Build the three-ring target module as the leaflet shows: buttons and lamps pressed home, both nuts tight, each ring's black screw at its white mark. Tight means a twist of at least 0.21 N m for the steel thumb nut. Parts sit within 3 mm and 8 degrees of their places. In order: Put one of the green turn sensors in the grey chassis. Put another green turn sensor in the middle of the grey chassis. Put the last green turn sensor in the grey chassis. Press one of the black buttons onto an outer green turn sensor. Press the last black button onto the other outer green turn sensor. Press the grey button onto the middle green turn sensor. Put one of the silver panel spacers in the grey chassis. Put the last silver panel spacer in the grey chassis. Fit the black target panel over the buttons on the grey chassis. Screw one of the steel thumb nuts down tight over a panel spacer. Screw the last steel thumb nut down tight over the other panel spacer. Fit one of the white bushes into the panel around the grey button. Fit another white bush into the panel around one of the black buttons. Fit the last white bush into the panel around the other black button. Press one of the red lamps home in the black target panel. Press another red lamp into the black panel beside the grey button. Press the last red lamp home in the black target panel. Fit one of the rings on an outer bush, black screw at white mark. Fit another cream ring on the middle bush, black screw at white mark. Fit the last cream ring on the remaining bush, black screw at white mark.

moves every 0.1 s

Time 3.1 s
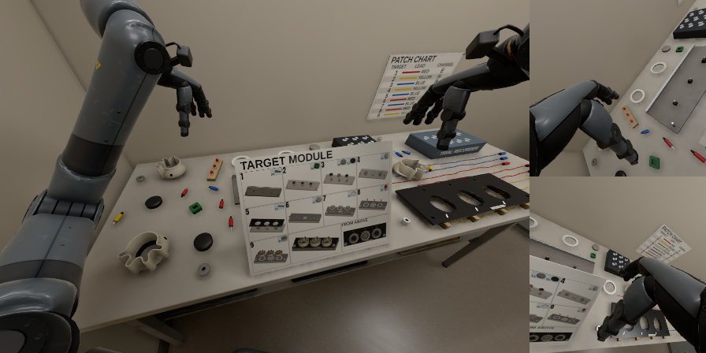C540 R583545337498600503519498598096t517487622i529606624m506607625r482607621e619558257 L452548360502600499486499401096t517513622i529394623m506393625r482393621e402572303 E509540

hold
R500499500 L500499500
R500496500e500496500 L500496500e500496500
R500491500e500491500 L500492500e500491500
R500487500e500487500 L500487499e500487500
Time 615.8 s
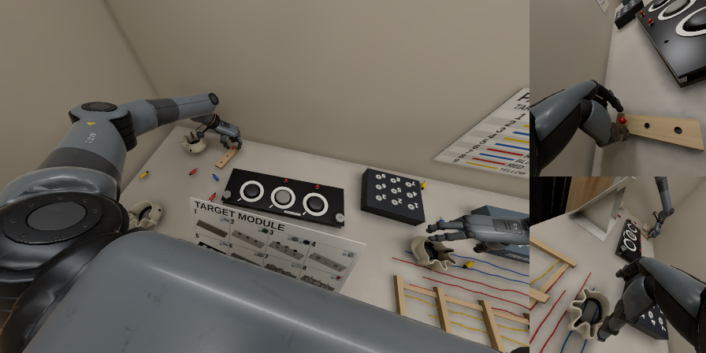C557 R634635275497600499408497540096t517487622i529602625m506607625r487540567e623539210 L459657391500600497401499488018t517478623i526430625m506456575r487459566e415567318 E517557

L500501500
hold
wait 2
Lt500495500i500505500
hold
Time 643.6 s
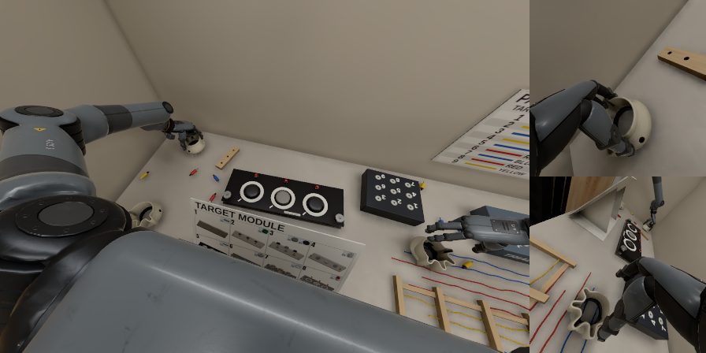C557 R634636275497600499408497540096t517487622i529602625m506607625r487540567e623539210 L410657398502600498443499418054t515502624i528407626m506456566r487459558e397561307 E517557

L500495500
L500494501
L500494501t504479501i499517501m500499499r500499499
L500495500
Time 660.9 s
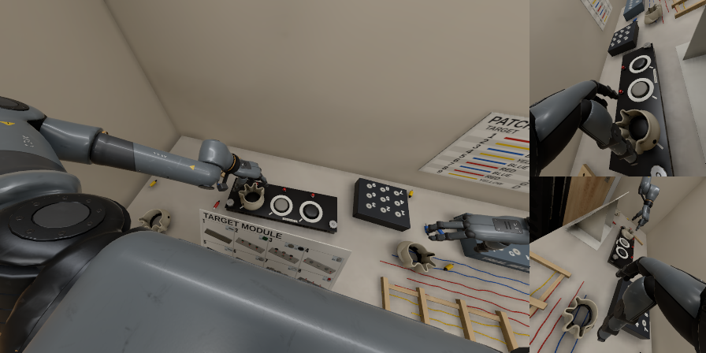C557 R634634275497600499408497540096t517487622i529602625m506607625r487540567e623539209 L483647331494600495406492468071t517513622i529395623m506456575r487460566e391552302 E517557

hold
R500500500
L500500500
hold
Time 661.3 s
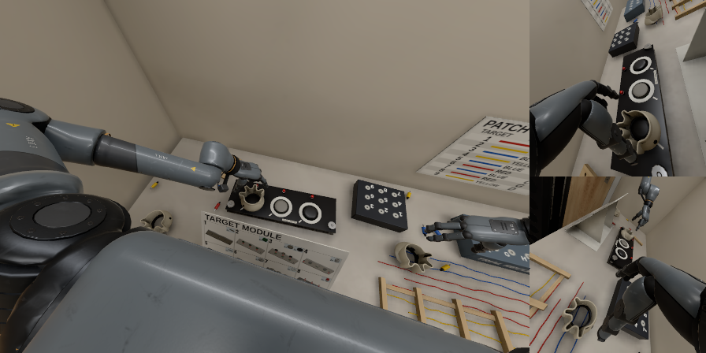C557 R634636275496600499408497540096t517487622i529602625m506607625r487540567e623540210 L483649331494600495406492468071t517513622i529395623m506456575r487460566e391553302 E517557

hold
hold
hold
hold
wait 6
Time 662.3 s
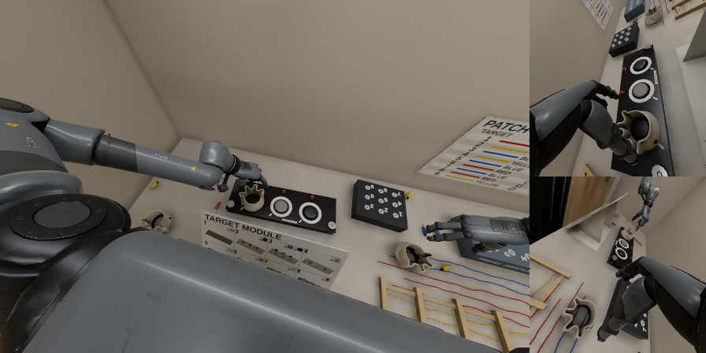C557 R634636275497600499408497540096t517487622i529602625m506607625r487540567e623540210 L483649331494600495406492468071t517513622i529395623m506456575r487460566e391553302 E517557

hold
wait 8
Le498504498
Re500499500 Le495512493
Le494517489
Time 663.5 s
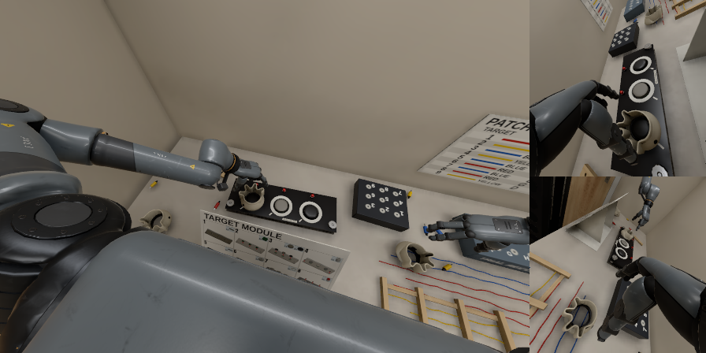C557 R634634275497600499408497540096t517487622i529602625m506607625r487540567e623538210 L483647331494600496406492468071t517513622i529395623m506456575r487460566e390554301 E517557

Le494518489
Le494521488
Le495522486
Le496522486
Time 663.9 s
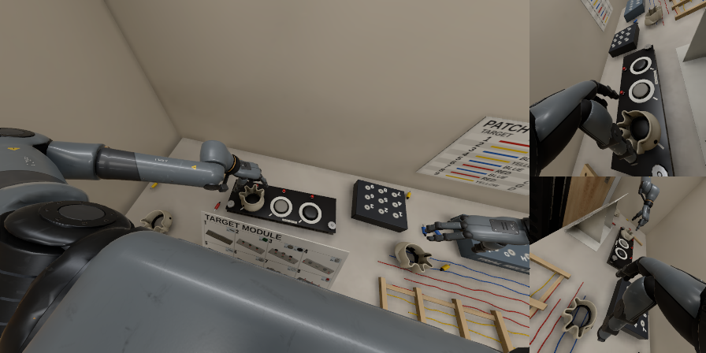C557 R634636275497600499408497540096t517487622i529602625m506607625r487540567e623540210 L483649331494600495406493468071t517513622i529394623m506456575r487460566e387565295 E517557

Le497525485
Le498527483
Le500529482
Le502532480
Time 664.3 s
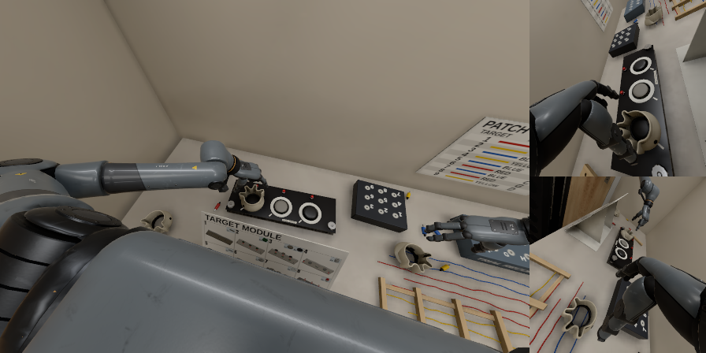C557 R634636275497600499408497540096t517487622i529602625m506607625r487540567e623540210 L483649331494600495406493468071t517513622i529394623m506456575r487460566e386576288 E517557

Le505533478
Le508535476
Le510534477
Le508521486
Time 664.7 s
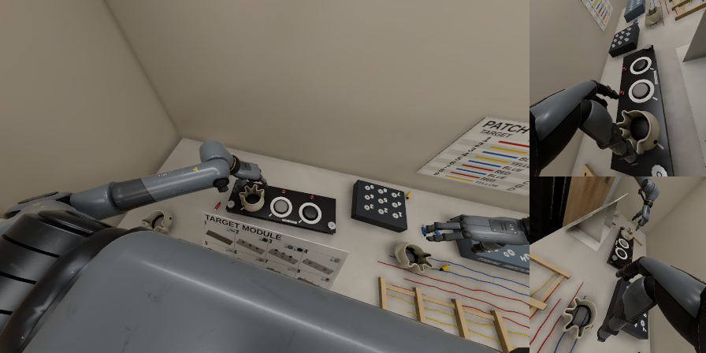C557 R634637275497600499408497540096t517487622i529602625m506607625r487540567e623540210 L483649331494600495406493468071t517513622i529394623m506456575r487460566e389591278 E517557

hold
hold
hold
hold
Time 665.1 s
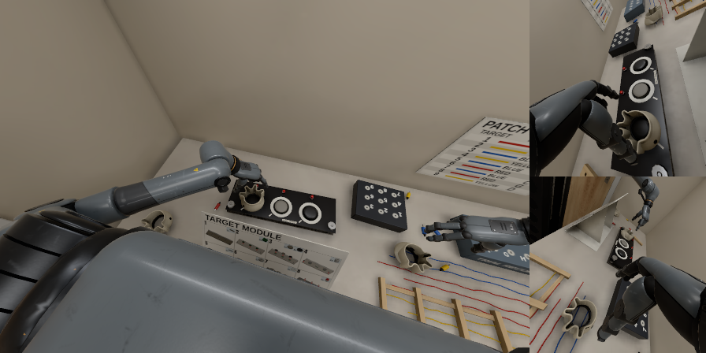C557 R634637275497600499408497540096t517487622i529602625m506607625r487540567e623540210 L483649331494600495406492468071t517513622i529394623m506456575r487460566e390593276 E517557

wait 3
Lm500500501
Lm500499511
Lm500485534
Li500499500m500463546
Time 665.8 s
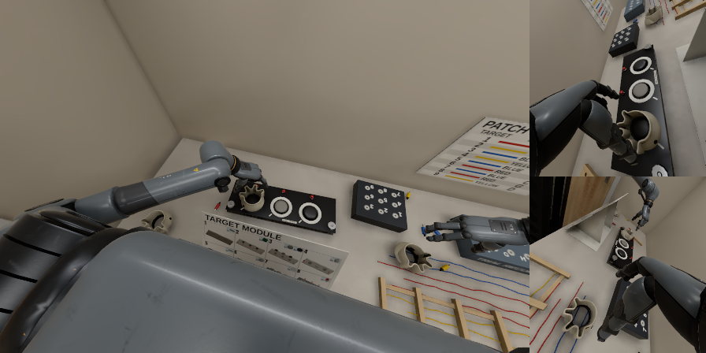C557 R634637275497600499408497540096t517487622i529602625m506607625r487540567e623540210 L483649331494600495406492468072t517513622i529394623m506455589r487460566e390593276 E517557

Lm500443536
Lm500456516
Lm500473501
Lm500487499
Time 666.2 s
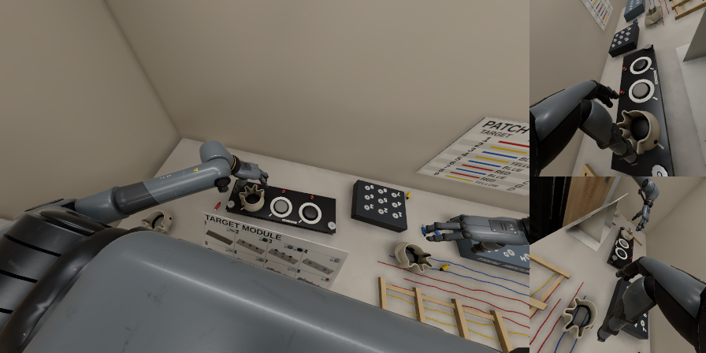C557 R634637275497600499408497540096t517487622i529602625m506607625r487540567e623540210 L483649331494600495406492468096t517513622i529393623m506400625r487460566e390593276 E517557

hold
hold
L490500503500498500500t500498501i500502501m500501501
L479501506501496499500
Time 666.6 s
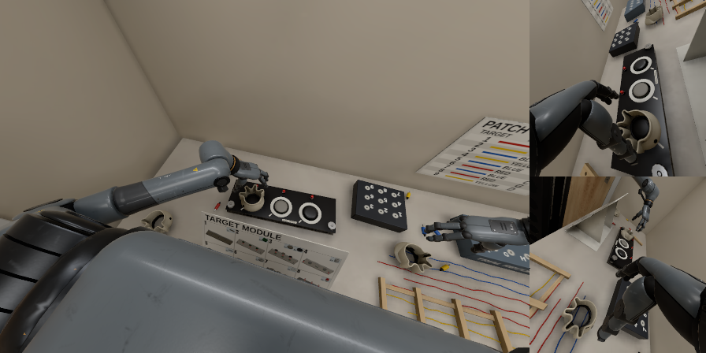C557 R634637275496600499408497540096t517487622i529602625m506607625r487540567e623540210 L481649332494600495406492467096t517513622i529394623m506393624r487460566e389592276 E517557

L467502509501494499500m500502500
L458502512501492498500
L454502513501491498500
L454501512501491498500
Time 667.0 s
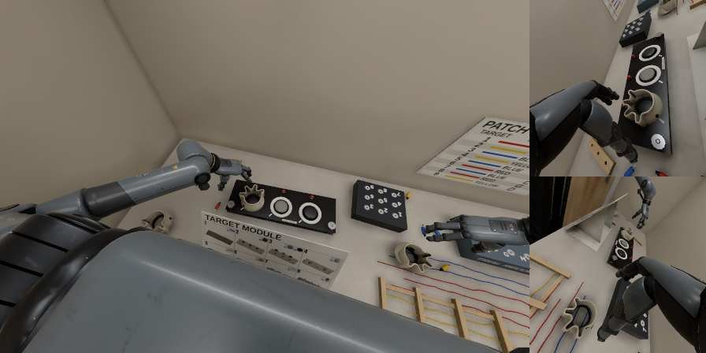C557 R634637275496600499408497540096t517487622i529602625m506607625r487540567e623540210 L467650336497600496409495458096t517511623i529395624m506395624r487460566e381583269 E517557

L456501511501491498500
L458501509500490499500e490483482
L461502505500489499500
L465502502501488499500
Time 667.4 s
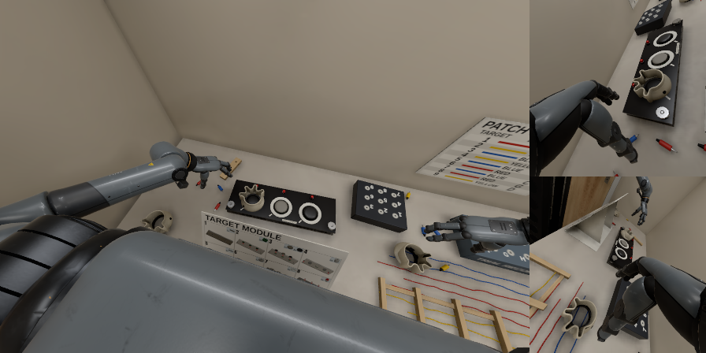C557 R634637275496600499408497540096t517487622i529602625m506607625r487540567e623540210 L446651340500600497418499443096t517511623i529395624m506395624r487460566e376575260 E517557

L468502500501486500500
L470502498500485501500
L471503497500485501500
L470503497500485500500
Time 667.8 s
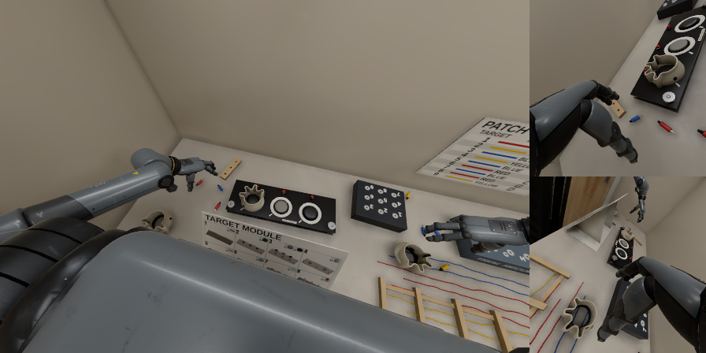C557 R634637275496600499408497540096t517487622i529602625m506607625r487540567e623540210 L433652340501600498432499426096t517511623i529395624m506395624r487460566e375574250 E517557

L470503496500485500500
L470503496500485500500
L471502496500484501500
L472502496500485501500
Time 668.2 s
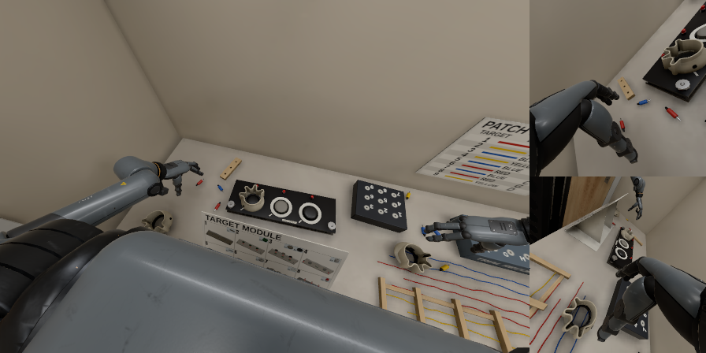C557 R634637275497600499408497540096t517487622i529602625m506607625r487540567e623540210 L419653338502600498452499412096t517511623i529395624m506395624r487460566e377576239 E517557

L471502495500485500500
L470503494500485500500
L471503494500485501500
L474502493500484501500
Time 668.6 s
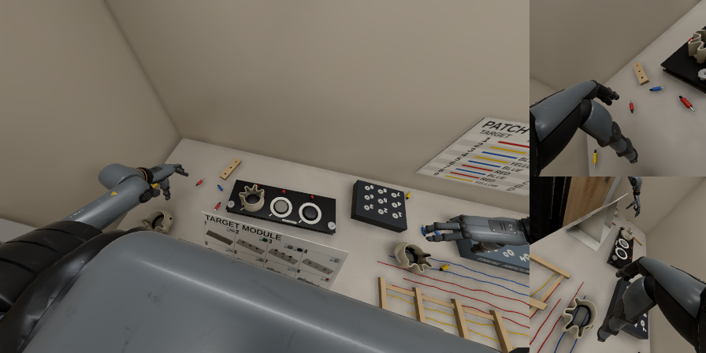C557 R634637275497600499408497540096t517487622i529602625m506607625r487540567e623540210 L406654335502600498473499404096t517511623i529395624m506395624r487460566e380580230 E517557

L478503490500485500500
L481505487500485500500
L483505484500485501500
L486504481500485501500
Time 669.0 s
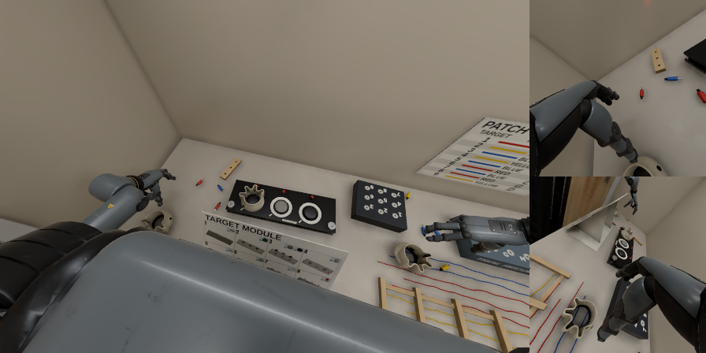C557 R634637275497600499408497540096t517487622i529602625m506607625r487540567e623540210 L398655331503600499494499400096t517511623i529395624m506395624r487460566e386585220 E517557

L488504481500485500500
L489505481500485500500
L489506480500485500500
L488506480500485500500
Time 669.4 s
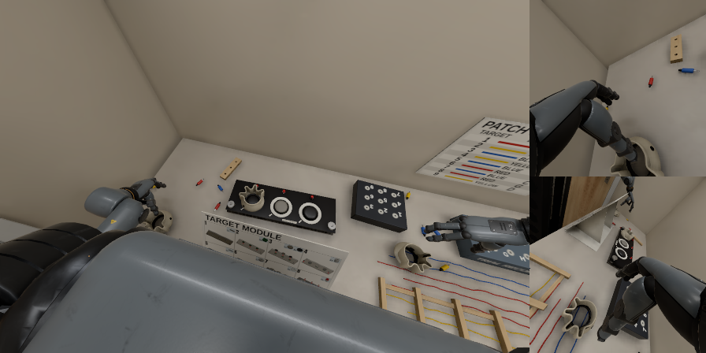C557 R634637275497600499408497540096t517487622i529602625m506607625r487540567e623540210 L392658321503600500520499402096t517511623i529395624m506395624r487460566e396591210 E517557

L488505480500485500500
L488506480499485500500
L490509481499486501500
L491512483500487501500
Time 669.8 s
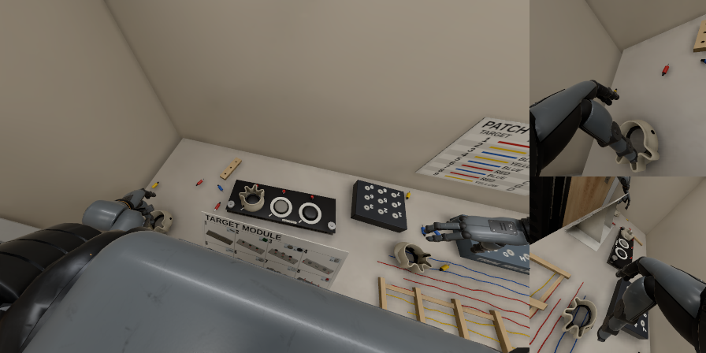C557 R634637275497600499408497540096t517487622i529602625m506607625r487540567e623540210 L388660313503600500539499408096t517511623i529395624m506395624r487460566e407595204 E517557

L493514487500490500500
L495515492500494500500
L497516496500497500500
L499514499
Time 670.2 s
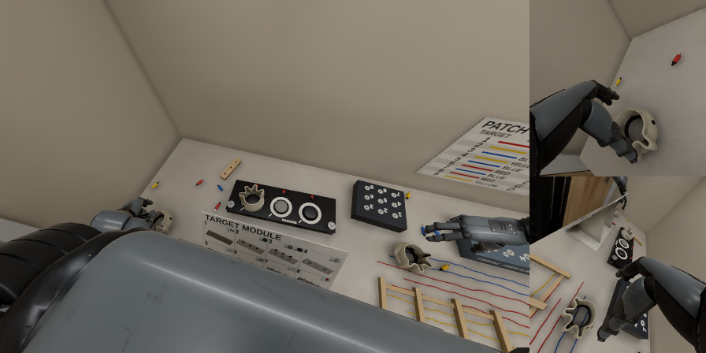C557 R634637275497600499408497540096t517487622i529602625m506607625r487540567e623540210 L385667308503600501551499414096t517511623i529395624m506395624r487460566e413598202 E517557

L500508500
hold
L501500500
hold
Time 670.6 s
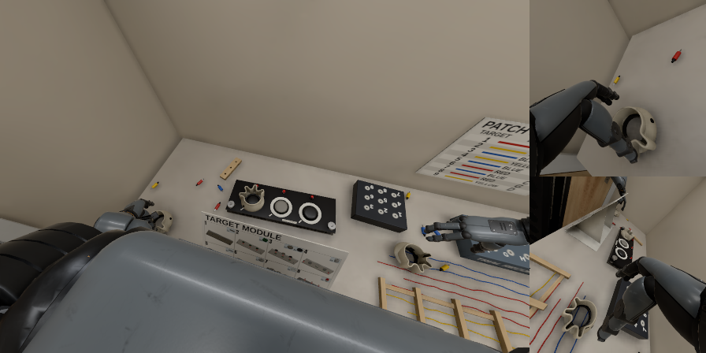C557 R634637275497600499408497540096t517487622i529602625m506607625r487540567e623540210 L385669308503600500551499414096t517511623i529395624m506395624r487460566e414599203 E517557

hold
L499501500
L499503500
L499504500
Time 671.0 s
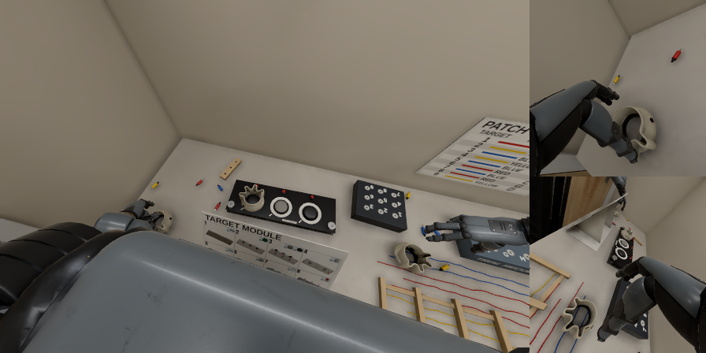C557 R634637275497600499408497540096t517487622i529602625m506607625r487540567e623540210 L385670308503600500551499414096t517511623i529395624m506395624r487460566e414600203 E517557

L499505499
L499506499
L500507499
L500506500
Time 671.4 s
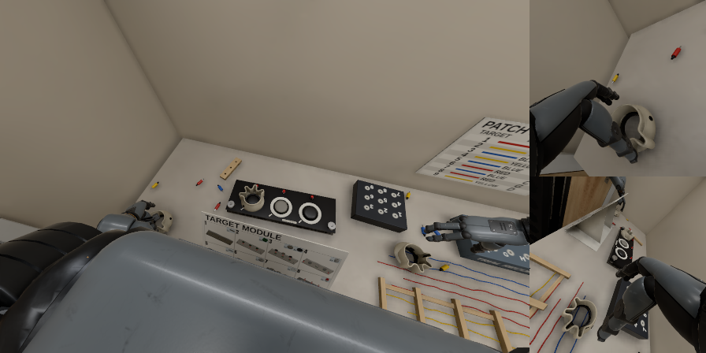C557 R634637275497600499408497540096t517487622i529602625m506607625r487540567e623540210 L385672308503600500551499414096t517511623i529395624m506395624r487460566e415600203 E517557

L500506500
L500506500
L500506500
L500506500
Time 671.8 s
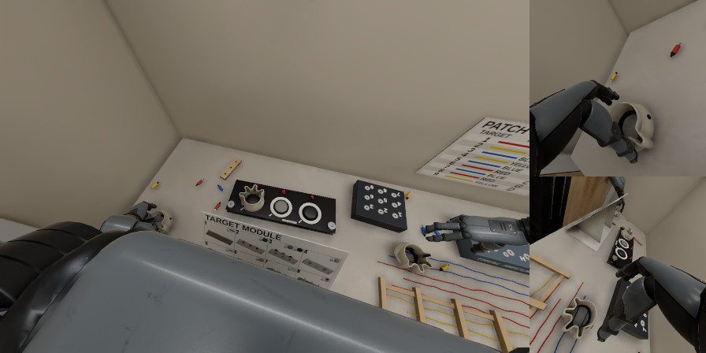C557 R634637275497600499408497540096t517487622i529602625m506607625r487540567e623540210 L385675308503600500551499414096t517511623i529395624m506395624r487460566e416601204 E517557

L500506500
L499505500
L499503500
L500502500
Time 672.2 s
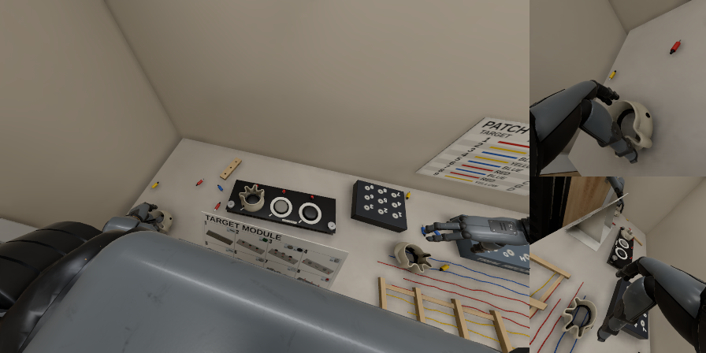C557 R634637275497600499408497540096t517487622i529602625m506607625r487540567e623540210 L385677308503600500551499414096t517511623i529395624m506395624r487460566e416602205 E517557

hold
L500501500
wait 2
Lt500498501i500501500m500502500
Lt500494501i500505501m500505500
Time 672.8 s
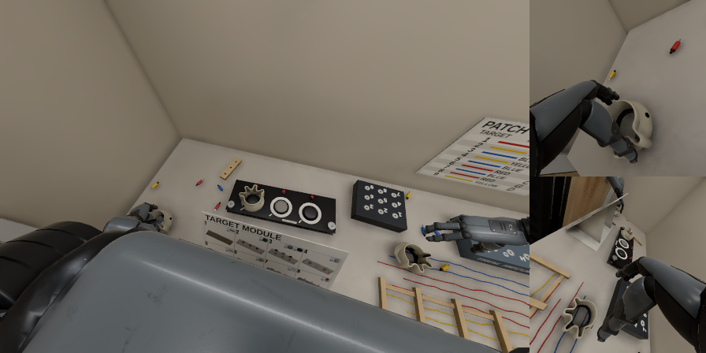C557 R634637275497600499408497540096t517487622i529602625m506607625r487540567e623540210 L385677308503600500551499414096t517510623i529396624m506395624r487460566e416603205 E517557

Lm500506500
Lt500494500i500503499m500506500
Lt500500501i500495499m500506500
Lm500505500
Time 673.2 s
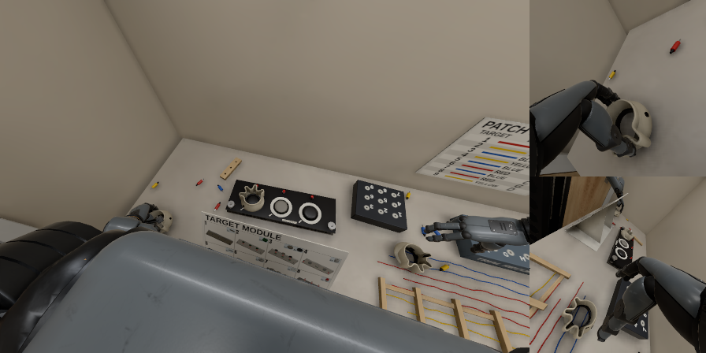C557 R634637275497600499408497540096t517487622i529602625m506607625r487540567e623540210 L385677308503600500551499414085t517504624i528402626m506403624r487460566e416603205 E517557

Lm500505500
Lm500505500
Lm500505500
Lm500505500
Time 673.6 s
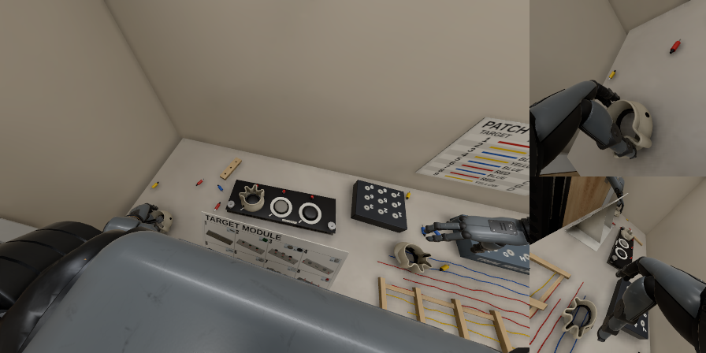C557 R634637275497600499408497540096t517487622i529602625m506607625r487540567e623540210 L385677308503600500551499414086t517507624i529399625m506408624r487460566e416603205 E517557

Lt500494501i500501500m500502500
Lt500486502i500504501m500504500r500500497
Lt500478503i500507502m500508500
Lt500481502m500509499r500500497
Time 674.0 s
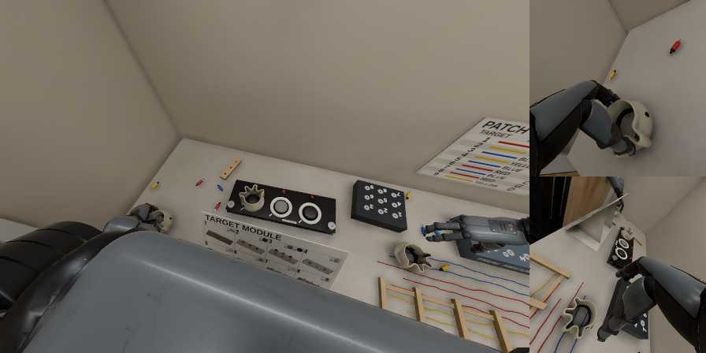C557 R634637275497600499408497540096t517487622i529602625m506607625r487540567e623540210 L385677308503600501551499414080t517502624i528403626m506408625r487460564e416603205 E517557

Li500505501m500511499r500500497
Lr500500497
Li500506501m500512499r500500497
Li500505501r500500497
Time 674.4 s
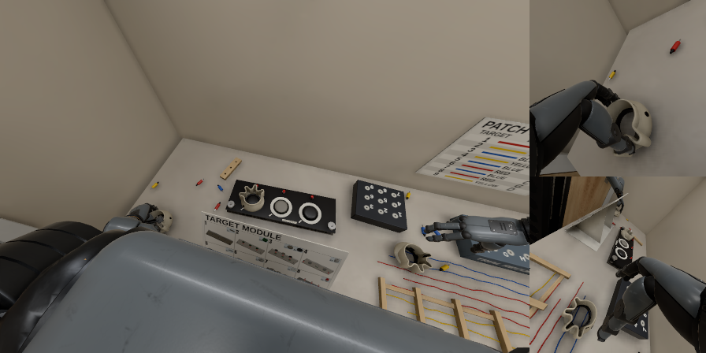C557 R634637275497600499408497540096t517487622i529602625m506607625r487540567e623540210 L385677308503600500551499414079t517501625i528404626m506407625r487460560e416603205 E517557

hold
L500499500r500499498
L500498500
L500497500
